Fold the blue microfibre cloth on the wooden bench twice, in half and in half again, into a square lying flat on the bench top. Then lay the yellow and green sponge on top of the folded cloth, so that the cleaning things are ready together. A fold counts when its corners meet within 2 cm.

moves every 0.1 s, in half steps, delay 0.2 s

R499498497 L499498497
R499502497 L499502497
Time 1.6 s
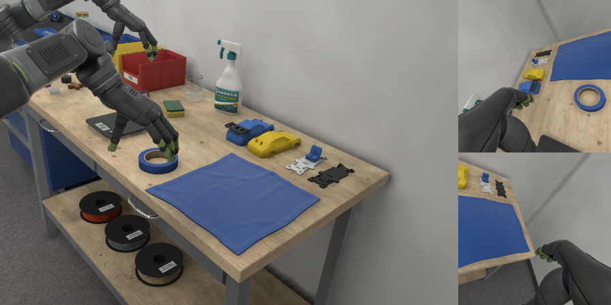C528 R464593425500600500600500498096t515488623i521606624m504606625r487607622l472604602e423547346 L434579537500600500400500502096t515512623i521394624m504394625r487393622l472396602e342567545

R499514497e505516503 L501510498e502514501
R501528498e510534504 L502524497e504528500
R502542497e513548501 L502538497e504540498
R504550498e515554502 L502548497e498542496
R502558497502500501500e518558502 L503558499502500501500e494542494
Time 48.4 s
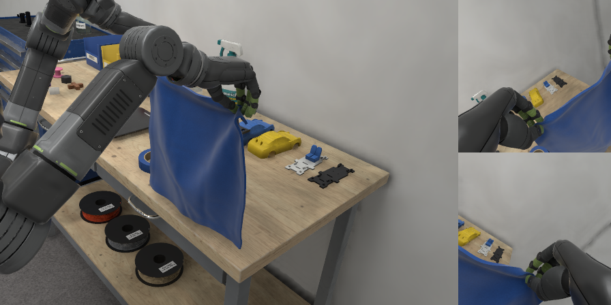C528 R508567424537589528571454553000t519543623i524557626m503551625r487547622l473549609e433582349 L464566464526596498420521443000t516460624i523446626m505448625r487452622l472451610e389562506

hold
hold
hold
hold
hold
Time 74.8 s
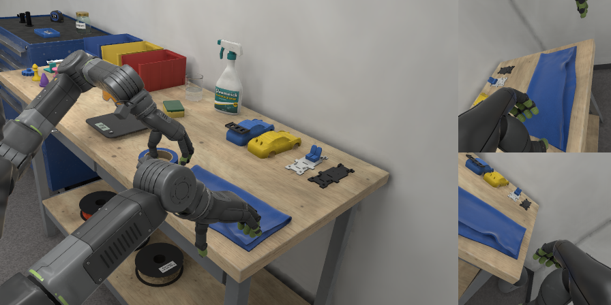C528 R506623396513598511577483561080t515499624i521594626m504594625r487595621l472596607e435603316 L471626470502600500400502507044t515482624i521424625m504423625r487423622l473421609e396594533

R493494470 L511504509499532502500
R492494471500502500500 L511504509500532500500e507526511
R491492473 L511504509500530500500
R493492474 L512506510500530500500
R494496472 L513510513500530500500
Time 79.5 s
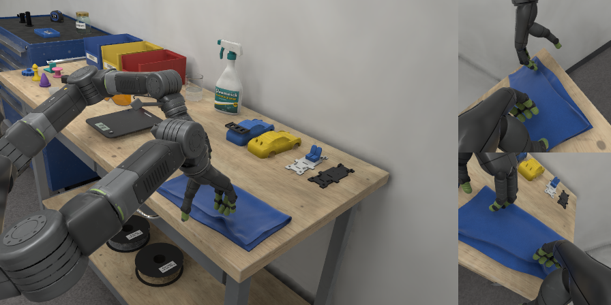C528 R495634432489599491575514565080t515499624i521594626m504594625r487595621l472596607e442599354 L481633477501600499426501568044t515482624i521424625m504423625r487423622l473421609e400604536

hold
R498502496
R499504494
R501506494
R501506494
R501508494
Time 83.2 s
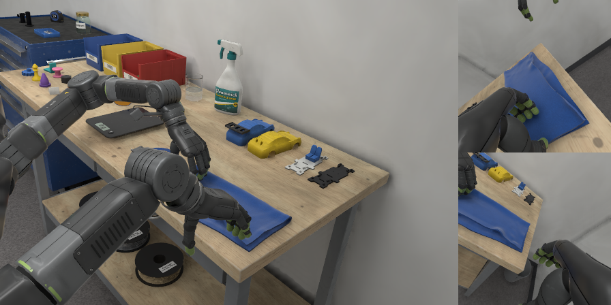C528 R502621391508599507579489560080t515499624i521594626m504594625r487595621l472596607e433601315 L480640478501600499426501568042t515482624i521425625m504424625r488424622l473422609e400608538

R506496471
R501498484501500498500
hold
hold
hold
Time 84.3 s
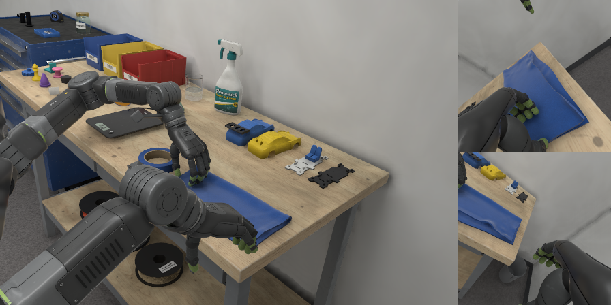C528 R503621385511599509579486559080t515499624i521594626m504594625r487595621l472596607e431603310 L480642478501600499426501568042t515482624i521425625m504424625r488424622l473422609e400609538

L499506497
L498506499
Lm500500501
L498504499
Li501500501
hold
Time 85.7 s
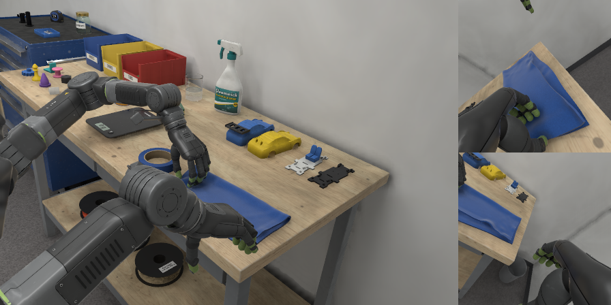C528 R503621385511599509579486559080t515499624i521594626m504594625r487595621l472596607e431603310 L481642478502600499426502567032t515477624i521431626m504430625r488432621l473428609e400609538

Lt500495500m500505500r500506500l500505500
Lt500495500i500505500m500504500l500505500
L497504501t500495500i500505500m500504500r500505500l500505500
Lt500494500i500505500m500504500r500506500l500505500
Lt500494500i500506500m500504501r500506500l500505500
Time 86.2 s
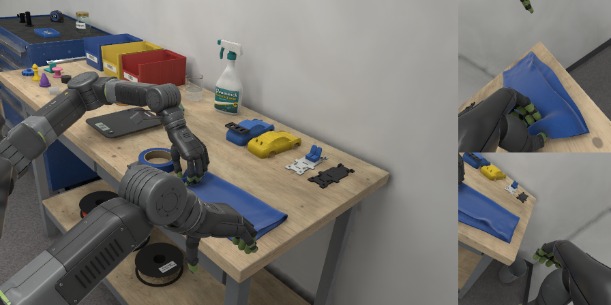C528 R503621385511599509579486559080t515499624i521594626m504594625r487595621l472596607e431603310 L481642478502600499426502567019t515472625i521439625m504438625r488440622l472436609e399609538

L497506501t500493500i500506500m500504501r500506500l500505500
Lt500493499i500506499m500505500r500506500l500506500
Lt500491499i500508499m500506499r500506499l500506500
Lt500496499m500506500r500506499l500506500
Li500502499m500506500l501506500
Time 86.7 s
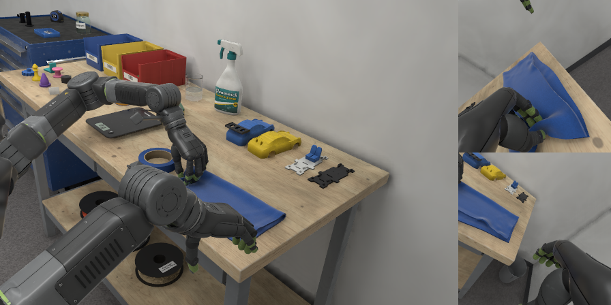C528 R503621385511599509579486559080t515499624i521594626m504594625r487595621l472596607e431603310 L481642478502600499426502567010t515468626i521444626m504443626r487448622l472444609e399609538

Lm500506500
Lt500491498i500504499m500502499
Lt500487497i499507498m500502498
Lt501483495i499510497m500503497
Lt501482495
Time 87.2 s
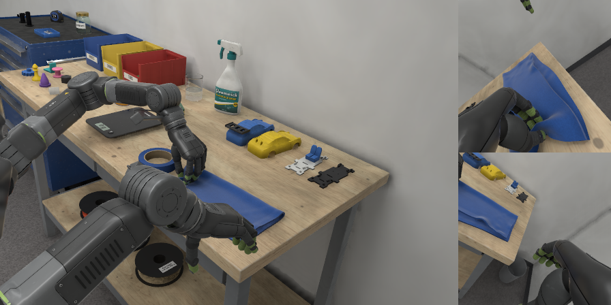C528 R503621385511599509579486559080t515499624i521594626m504594625r487595621l472596607e431603310 L481642477502600499426502568008t515469626i521446626m504447626r487452622l473451609e400609538

Lt502479493i499511496m500505498
L498504499t503469488i498516493m501507497
L497502498t505461481i498521490m501510495
L499496494t505461481
L501490494i501521490
L504482490
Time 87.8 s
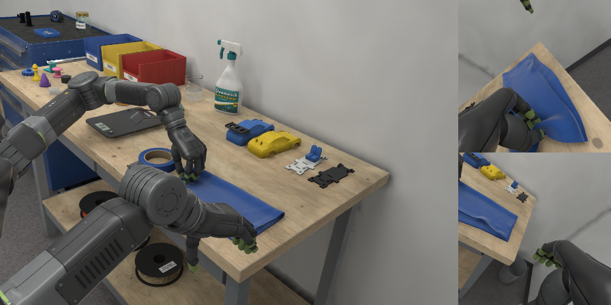C528 R503621385511599509579486559080t515499624i521594626m504594625r487595621l472596607e431603310 L481642477502600499426502567004t514466625i520447626m504447625r487452622l473451609e400608538

L506474490t505461481m501510495
L507468488
L509466489
L511468490i497522490
L513468491
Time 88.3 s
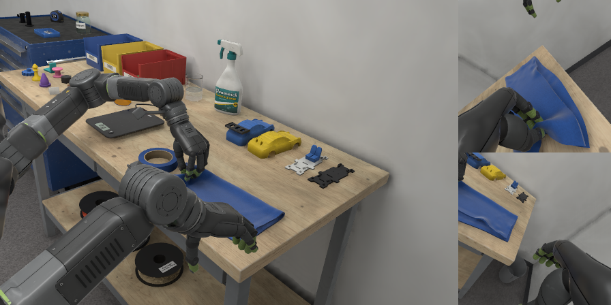C528 R503621385511599509579486559080t515499624i521594626m504594625r487595621l472596607e431602310 L483636475501600499426501568003t515466625i522447626m504447625r487452622l473451609e402605536

L514470490
L512472489m501511495
L510474488
L510472488
L513472487
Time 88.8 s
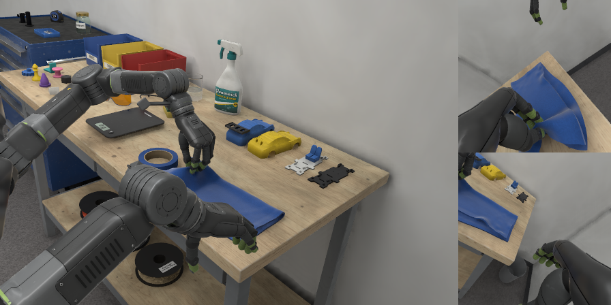C528 R503621385511599509579486559080t515499624i521594626m504594625r487595621l472596607e431602310 L486630473501600499426501568003t515466625i522448626m504447625r487452622l473451609e406601532

R498498499 L515472483
L515472483
L515474483
L514476485502500501500
L515476483
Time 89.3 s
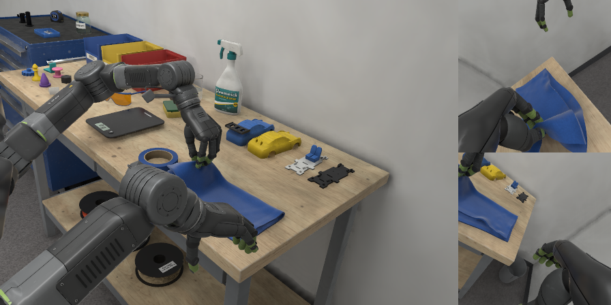C528 R503621385511599509579486559080t515499624i521594626m504594625r487595621l472596607e431602310 L490623469501600499426501568003t515466625i522448626m504447625r487453622l473451609e410596528

L516476482
L516478482
L514482485
L510486488502500501500
L505490492
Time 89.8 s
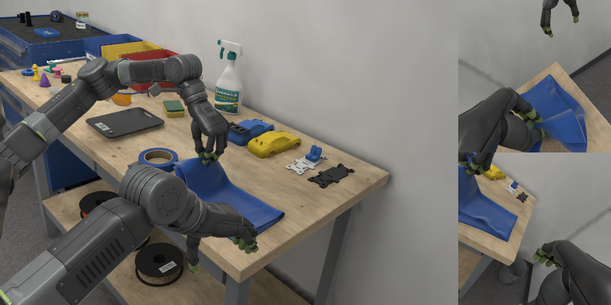C528 R503621385511599509579486559080t515499624i521594626m504594625r487595621l472596607e431602310 L494618465501600500426501568003t515466625i522448626m504447625r487453622l473451609e414593522

L501492494
L499494497
hold
hold
hold
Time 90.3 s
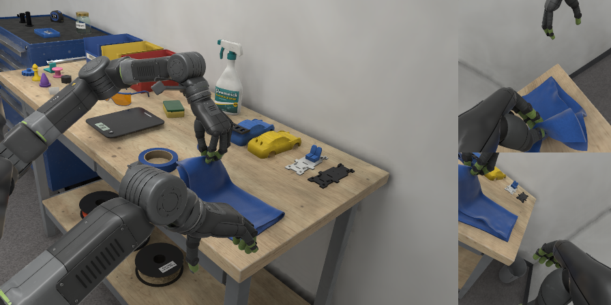C528 R503621385511599509579486559080t515499624i521594626m504594625r487595621l472596607e431602310 L495617464500600501426500568003t515466625i522448626m504447625r487453622l473451609e415592520

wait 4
L501498498
L503498495
L508496491
L512494489
L518492483
L520494479
L521496478
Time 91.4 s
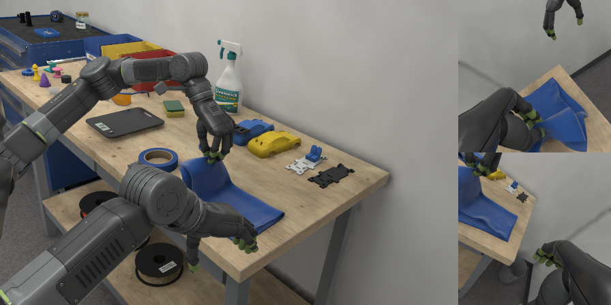C528 R503621385511599509579486559080t515499624i521594626m504594625r487595621l472596607e431602310 L498616463500600500426500568003t515466625i522448626m504447625r487453622l473451609e418591518

L520500479
L519502481500498500500
L518506483
L517514485
L515520483
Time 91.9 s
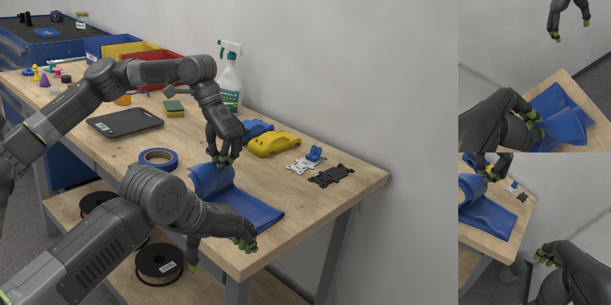C528 R503621385511599509579486559080t515499624i521594626m504594625r487595621l472596607e431602310 L503617458500600500426500567003t515466625i522448626m504447625r487453622l473451609e422590512

L517518485501498498500
L517516485
L517516485
L517518485
L518516486
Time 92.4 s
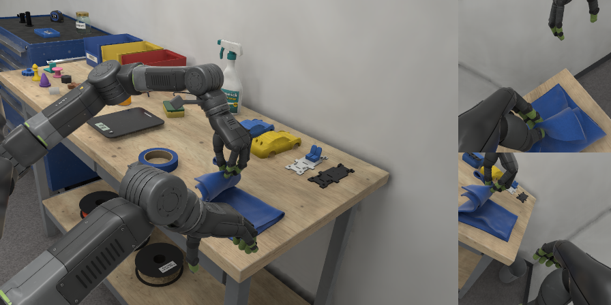C528 R503621385511599509579486559080t515499624i521594626m504594625r487595621l472596607e431602310 L508621454500600501425500566003t515466625i522448626m504447625r487453622l473451609e426591509

L520516487500498500500
L518518486498498499500
L515518488
L511514490e516520493
L508508491499498497500
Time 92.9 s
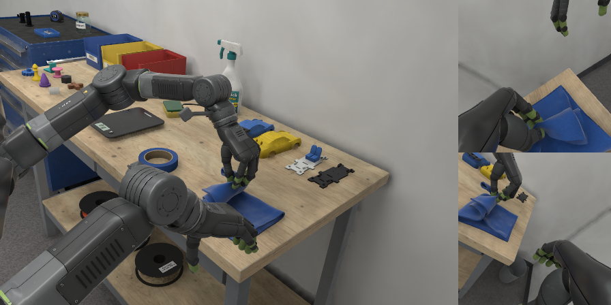C528 R503621385511599509579486559080t515499624i521594626m504594625r487595621l472596607e431602310 L513626450501600500425500566003t515466625i522448626m504447625r487453622l473451609e430593505

L505504492
L502504497e511514497
L501502498
hold
hold
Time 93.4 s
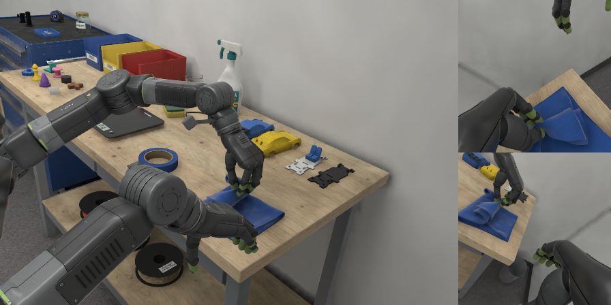C528 R503621385511599509579486559080t515499624i521594626m504594625r487595621l472596607e430601310 L515629448502600500424501565003t515466625i522448626m504447625r487453622l473451609e432596505

hold
hold
L499496497497500498500
L503498495496500495500
L507500493494500494500
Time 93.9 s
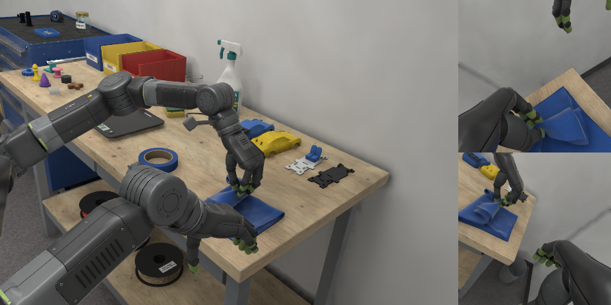C528 R503621385511599509579486559080t515499624i521594626m504594625r487595621l472596607e430602310 L516629448502600500424502565003t515466625i522448626m504447625r487453622l473451609e432596505

L509498494494500494500
L509496494494500494500
L504496493495500492500
hold
L498498499
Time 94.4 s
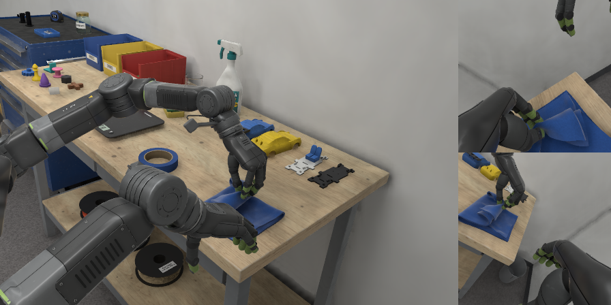C528 R503621385511599509579486559080t515499624i521594626m504594625r487595621l472596607e430602310 L518629447507600495424508565003t515466625i522448626m504447626r487453622l473451609e432598506

hold
hold
hold
L494498501501500503500
L491498504504500505500
L490496505506500506500
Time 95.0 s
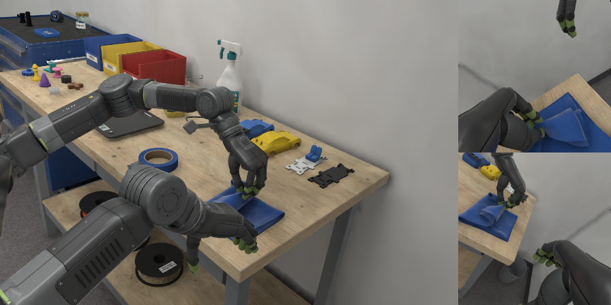C528 R503621385511599509579486559080t515499624i521594626m504594625r487595621l472596607e430602310 L518629446508599494425510565003t515466625i522448626m504447626r487453622l473451609e432598507

L488494504507500507500
L488494504506500506500
L490496505506500506500
Le508508495
hold
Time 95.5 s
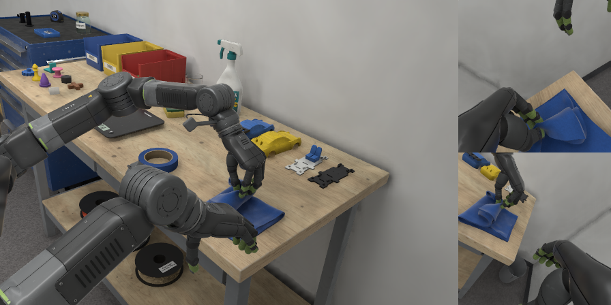C528 R503621385511599509579486559080t515499624i521594626m504594625r487595621l472596607e430602310 L516629448503600498424503565003t515466625i522448626m504447626r487453622l473451609e432596505

L497498501
hold
hold
hold
hold
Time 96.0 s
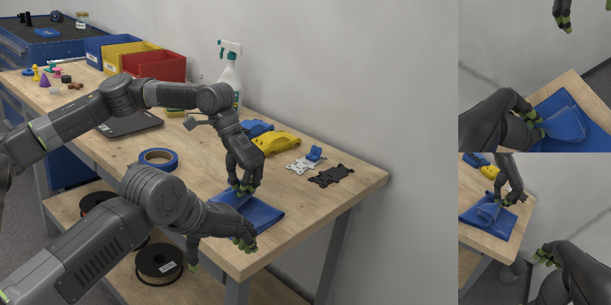C528 R503621385511599509579486559080t515499624i521594626m504594625r487595621l472596607e430601310 L516629448502600500424502565003t515466625i522448626m504447626r487453622l473451609e433597505

L496494500
L494494501
L493490503
L491488506501500503500
L487482509
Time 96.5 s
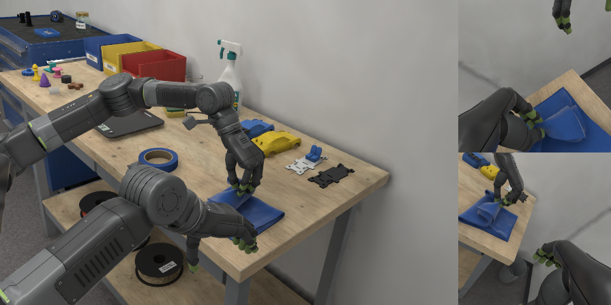C528 R503621385511599509579486559080t515499624i521594626m504594625r487595621l472596607e430601310 L515628449502600500424502565003t515466625i522448626m504447626r487453622l473451609e432597506

L482480510
L479478511502502501500
L478476512
L477476514
L475478517
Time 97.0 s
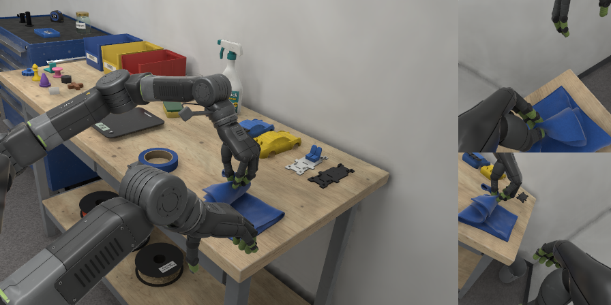C528 R503621385511599509579486559080t515499624i521594626m504594625r487595621l472596607e430601310 L512624451501600500425500566003t515466625i522448626m504447625r487453622l473451609e430595508

L471478520
L469476523500502500500
L467476526
L468478525
L470482521502502501500
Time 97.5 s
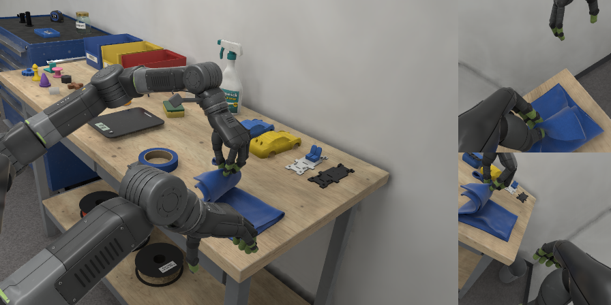C528 R503621385511599509579486559080t515499624i521594626m504594625r487595621l472596607e430601310 L505619457501600500425500566003t515466625i522448626m504447625r487453622l473451609e425594513

L475486517
hold
hold
L507504493
L518510486
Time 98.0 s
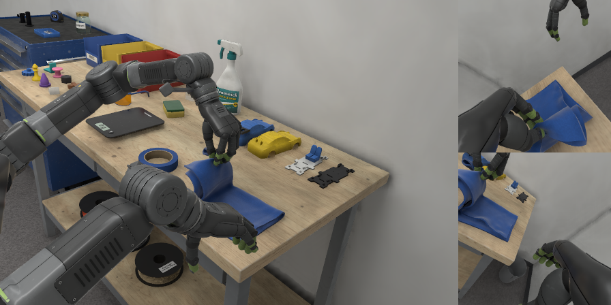C528 R503621385511599509579486559080t515499624i521594626m504594625r487595621l472596607e430601310 L501616461500600501426500567003t515466625i522448626m504447625r487453622l473451609e421593517

L528514478
L530514474500498500500
L527516477
L520518479
L516520482
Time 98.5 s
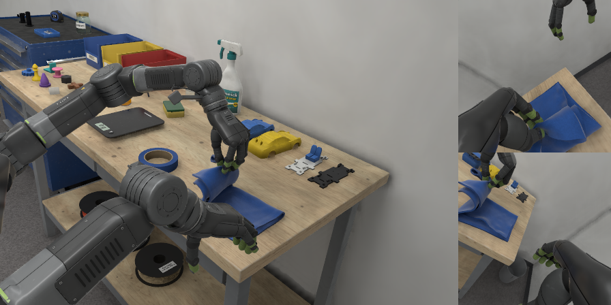C528 R503621385511599509579486559080t515499624i521594626m504594625r487595621l472596607e430601310 L507620456500600501425499566003t515466625i522448626m504447625r487453622l473451609e426593511

L515522483
L518522483498498499500
L518520483
L517518485499498497500
L515516488499498497500
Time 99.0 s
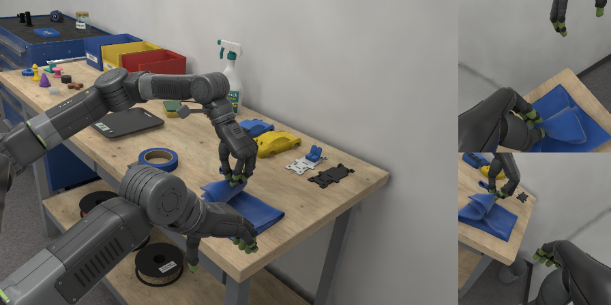C528 R503621385511599509579486559080t515499624i521594626m504594625r487595621l472596607e430601310 L512626451500600500425500566003t515466625i522448626m504447625r487453622l473451609e430595508

L513512491498498496500
L508508491498500496500
L504504493
L501502494
hold
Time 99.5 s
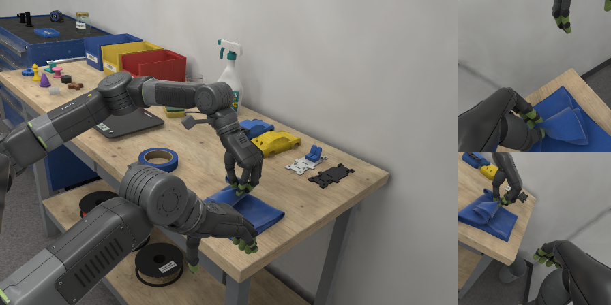C528 R503621385511599509579486559080t515499624i521594626m504594625r487595621l472596607e430601310 L515629449503600499424503565003t515466625i522448626m504447626r487453622l473451609e432597507

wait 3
Lt505461482m500510495l499500500
Lt503476490i499508496m500499498r499490502l497491502
Lt500506499i500480502m500483501r499474503l496474503
Lt500527500i499470501m500466500r500463501l499465501
Lt500534500i499467499m500469500r500469498l502470497
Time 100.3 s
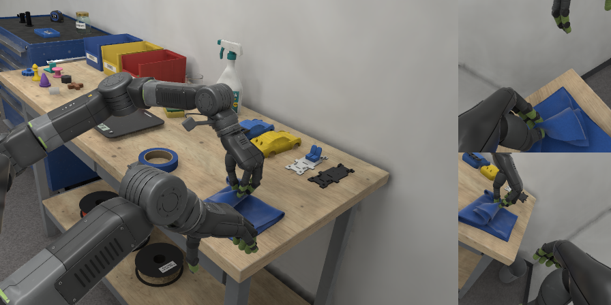C528 R503621385511599509579486559080t515499624i521594626m504594625r487595621l472596607e430601310 L515629449503600499424503565005t515465625i522446626m504444625r487447623l471446611e432597506

Li499478497m500481499r501483497
Lt500510499i500490498m500493499r501492498l503491497
Ll502498499
L498498499t500499500
hold
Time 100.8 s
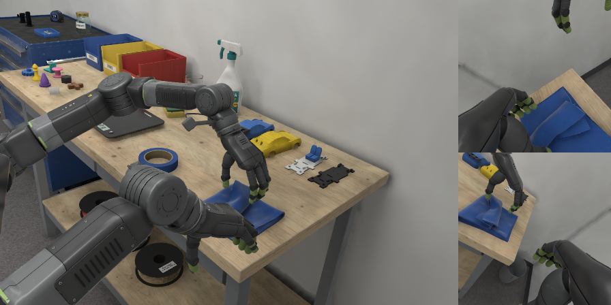C528 R503621385511599509579486559080t515499624i521594626m504594625r487595621l472596607e430601310 L515629449503600499424503565071t515497624i521411625m504411625r487411621l472410609e432597506

L498496499498500499500
L498492499497500498500
L499488497496500495500
L502484497495500492500
L503482495494500491500
L503482495492500490500
